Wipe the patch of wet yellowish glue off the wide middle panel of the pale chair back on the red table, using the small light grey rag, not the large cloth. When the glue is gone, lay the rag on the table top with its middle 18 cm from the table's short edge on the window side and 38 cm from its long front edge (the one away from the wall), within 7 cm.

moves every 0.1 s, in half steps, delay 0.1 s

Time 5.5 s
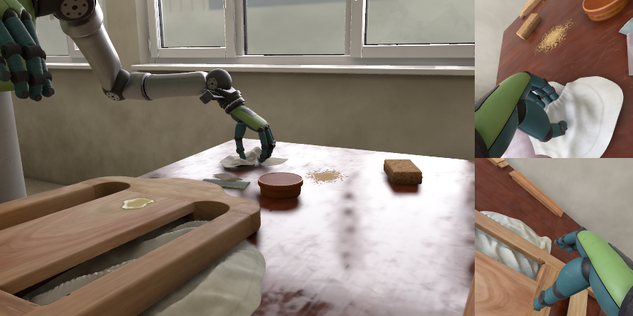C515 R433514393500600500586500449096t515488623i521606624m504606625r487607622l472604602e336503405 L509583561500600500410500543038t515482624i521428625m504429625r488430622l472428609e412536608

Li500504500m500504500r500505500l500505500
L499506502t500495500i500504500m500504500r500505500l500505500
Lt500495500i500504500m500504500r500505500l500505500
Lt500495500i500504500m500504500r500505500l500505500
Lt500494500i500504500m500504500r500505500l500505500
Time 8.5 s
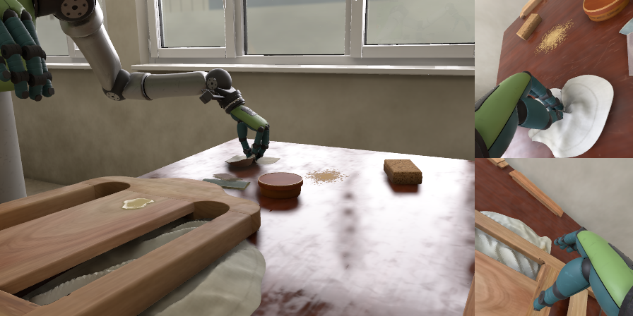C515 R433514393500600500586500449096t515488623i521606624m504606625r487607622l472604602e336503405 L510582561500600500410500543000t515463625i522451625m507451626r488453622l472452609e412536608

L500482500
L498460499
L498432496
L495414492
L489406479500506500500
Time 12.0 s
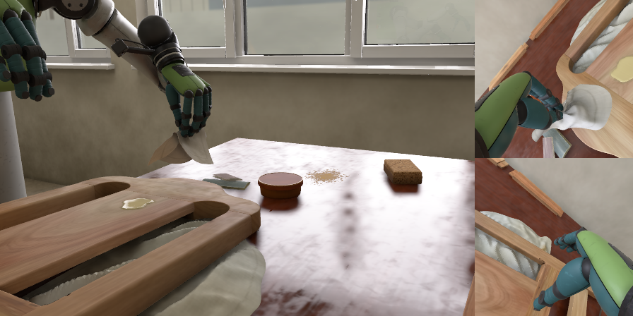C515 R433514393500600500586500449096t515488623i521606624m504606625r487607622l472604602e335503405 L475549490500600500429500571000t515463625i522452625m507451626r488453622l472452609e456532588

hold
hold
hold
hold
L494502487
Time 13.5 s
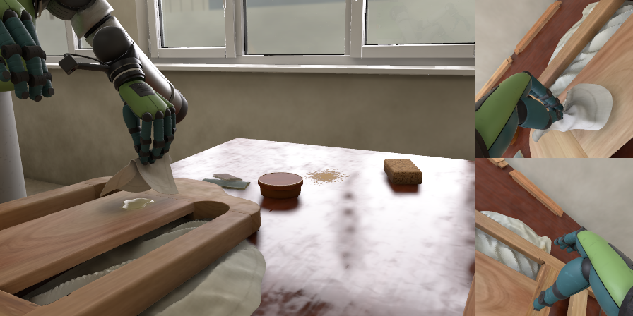C515 R433514393500600500586500449096t515488623i521606624m504606625r487607622l472604602e336503405 L458555458500600501430499571000t515463625i522452625m507451626r488453622l472452609e457545552

L488560477
L495552492
L498542499
L500528500
L500516500
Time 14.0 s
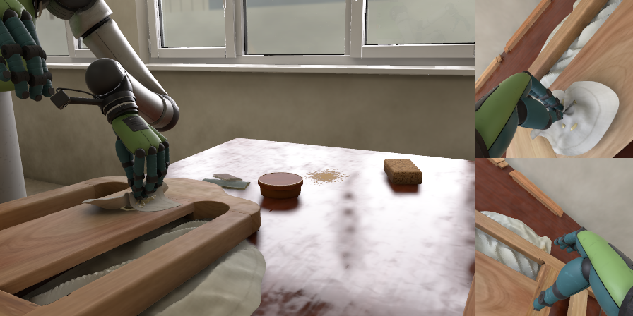C515 R433514393500600500586500449096t515488623i521606624m504606625r487607622l472604602e336503405 L456569453500600501430499571000t515463625i522452625m507451626r488453622l472452609e451549551

L500508500
L500506500
L500508500
L499508502
hold
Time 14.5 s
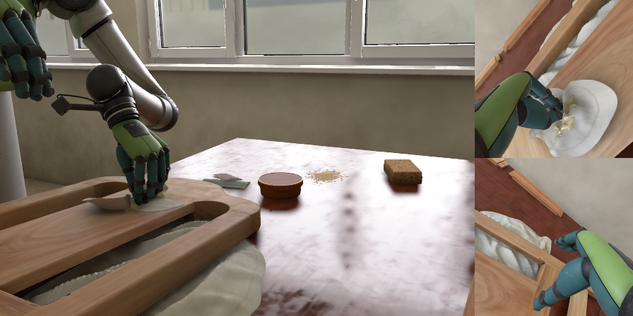C515 R433514393500600500586500449096t515488623i521606624m504606625r487607622l472604602e336503405 L456571453500600500430500571000t515463625i522452625m507451626r488453622l472452609e451550552

hold
L500508500
hold
L499506502
hold
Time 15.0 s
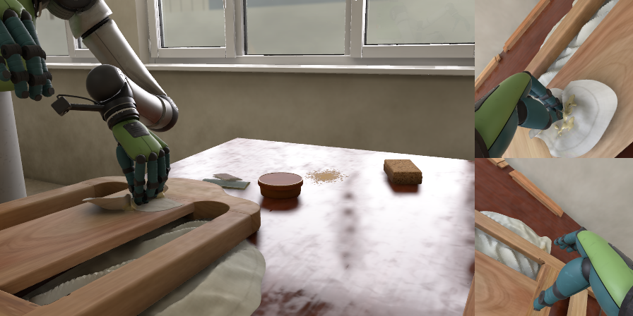C515 R433514393500600500586500449096t515488623i521606624m504606625r487607622l472604602e336503405 L456571453500600500430500571000t515463625i522452625m507451626r488453622l472452609e451550552

L500506500
L499506497
L499506497
L500508496
L500506493
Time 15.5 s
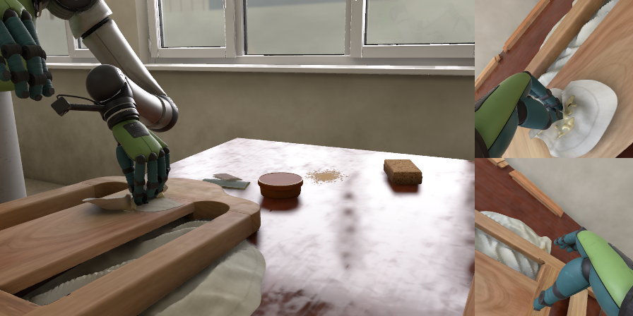C515 R433514393500600500586500449096t515488623i521606624m504606625r487607622l472604602e336503405 L456571453500600500430500571000t515463625i522452625m507451626r488453622l472452609e451550551

L501506491
L501506491
L501506491
L501506491
L501506491
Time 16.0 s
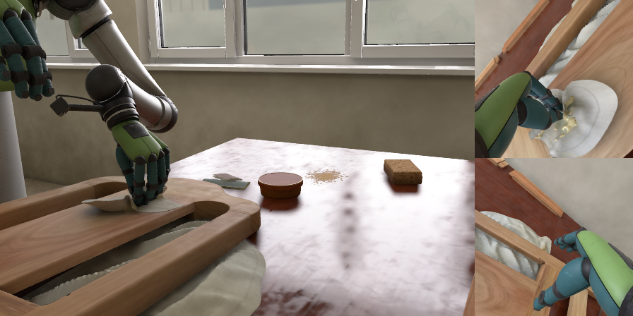C515 R433514393500600500586500449096t515488623i521606624m504606625r487607622l472604602e336503405 L457571451500600501430500571000t515463625i522452625m507451626r488453622l472452609e450550549

L501506491
L502506492
L502506492
L502506492
L501506491
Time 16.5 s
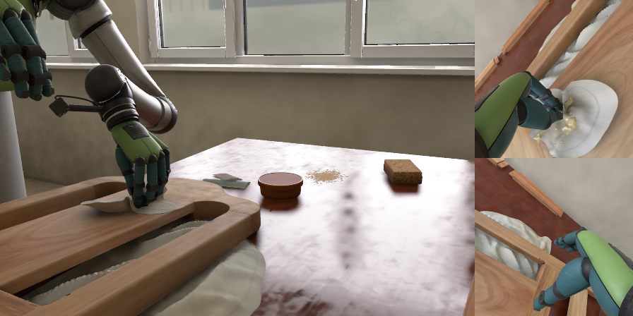C515 R433514393500600500586500449096t515488623i521606624m504606625r487607622l472604602e336503405 L457571449500600501430499571000t515463625i522452625m507451626r488453622l472452609e450550547

L501506491
L501506491
L500506493
L501506491
L502506492
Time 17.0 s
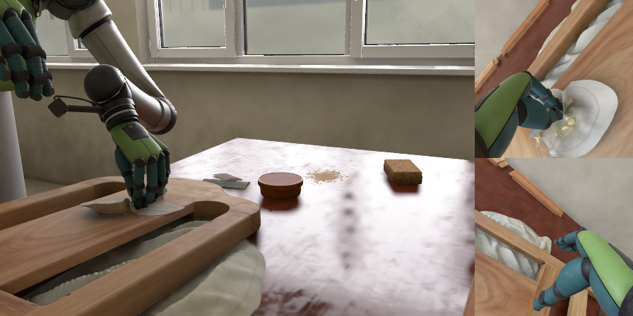C515 R433514393500600500586500449096t515488623i521606624m504606625r487607622l472604602e336503405 L457571447500600501430499571000t515463625i522452625m507451626r488453622l472452609e450550546

L504490498
L503472507
L507446516
L511426525
L516424540
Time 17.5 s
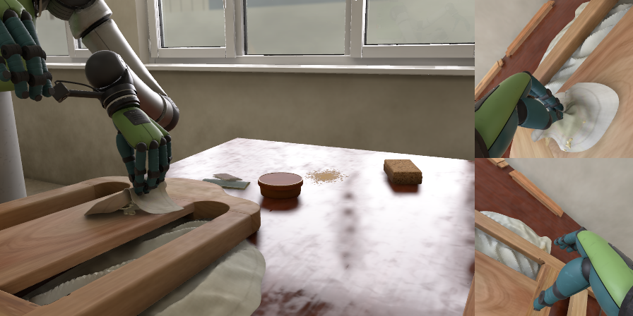C515 R433514393500600500586500449096t515488623i521606624m504606625r487607622l472604602e335503405 L458562448500600500430500571000t515463625i522452625m507451626r488453622l472452609e452549544

L524432557
L529452571
L532476582
L535490589
L535496589
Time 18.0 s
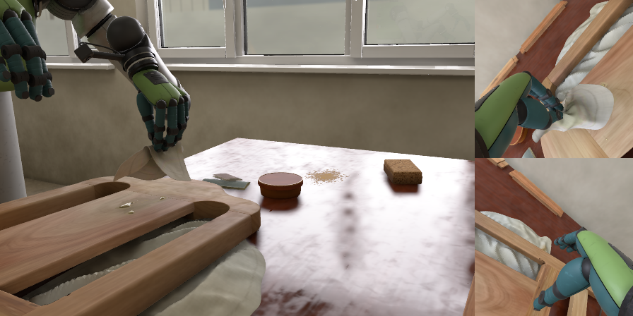C515 R433514393500600500586500449096t515488623i521606624m504606625r487607622l472604602e335503405 L466549466500600500430500571000t515463625i522452625m507451626r488453622l472452609e458543556

L531498580
L525498567
L519500549
L514500534
L509500520
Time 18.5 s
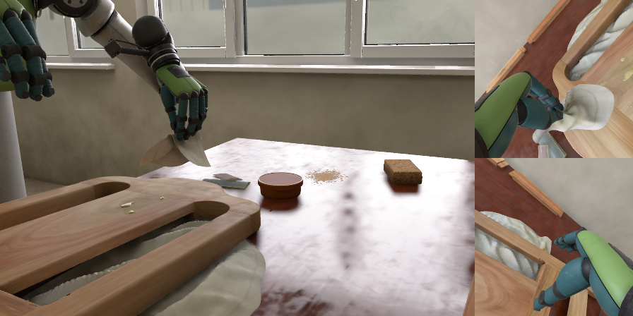C515 R433514393500600500586500449096t515488623i521606624m504606625r487607622l472604602e335503405 L474549485500600500430500571000t515463625i522452625m507451626r488453622l472452609e457536580

hold
hold
hold
hold
hold
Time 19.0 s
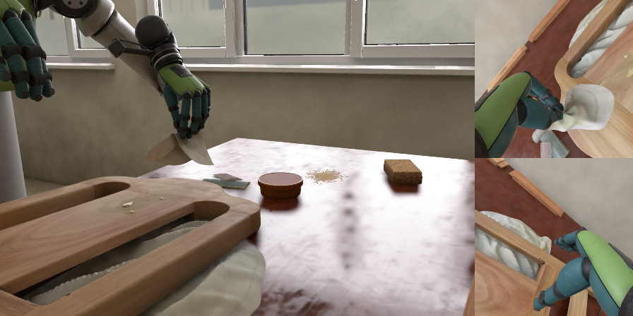C515 R433514393500600500586500449096t515488623i521606624m504606625r487607622l472604602e335503405 L474549486500600500430500571000t515463625i522452625m507451626r488453622l472452609e457535583

L492502490
L478504475
L462506454
L449508434
L441508424
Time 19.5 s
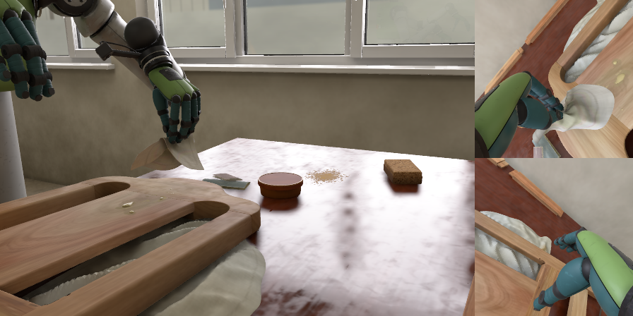C515 R433514393500600500586500449096t515488623i521606624m504606625r487607622l472604602e336503405 L468550479500600500430500571000t515463625i522452625m507451626r488453622l472452609e458538576

L439510423
L441524424
L445542432
L458558449
L475564471
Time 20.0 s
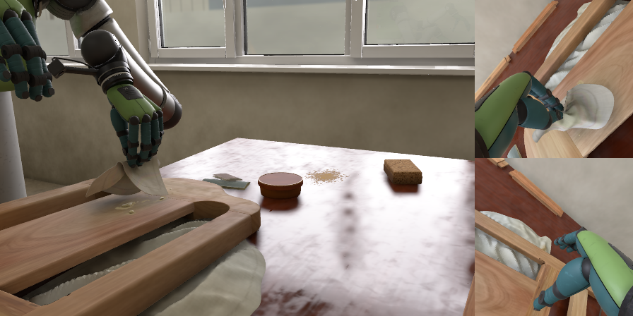C515 R433514393500600500586500449096t515488623i521606624m504606625r487607622l472604602e336503405 L452557459500600501430499571000t515463625i522452625m507451626r488453622l472452609e453548552

L489560487
L496548495
L498534499
L499518502
L502508501
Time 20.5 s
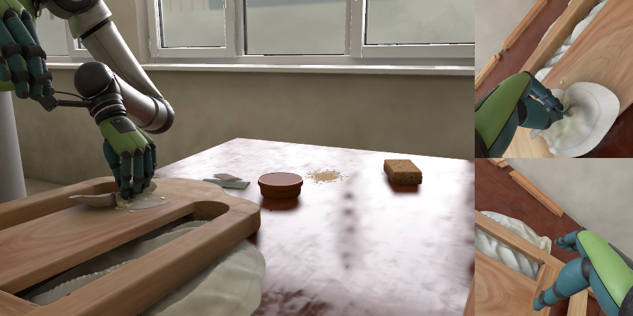C515 R433514393500600500586500449096t515488623i521606624m504606625r487607622l472604602e336503405 L450570457500600501430499571000t515463625i522452625m507451626r488453622l472452609e448551554

L502506501
L502506501
L500508500
hold
hold
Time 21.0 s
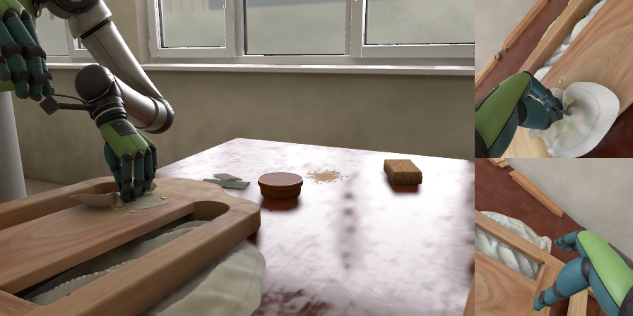C515 R433514393500600500586500449096t515488623i521606624m504606625r487607622l472604602e336503405 L450571457500600500430500571000t515463625i522452625m507451626r488453622l472452609e447551554

hold
hold
hold
L498506499
L495506497
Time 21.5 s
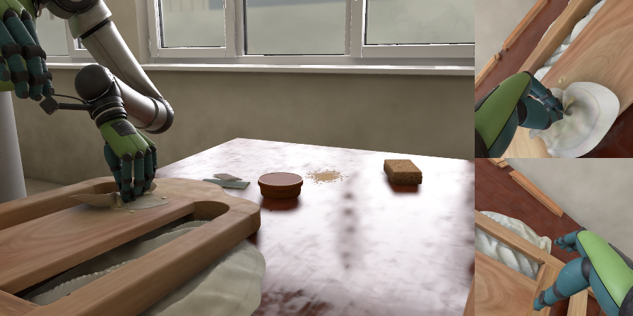C515 R433514393500600500586500449096t515488623i521606624m504606625r487607622l472604602e336503405 L450571457500600500430500571000t515463625i522452625m507451626r488453622l472452609e447551554

L491506495
L490506494
L488506493
L488508493
L488508493
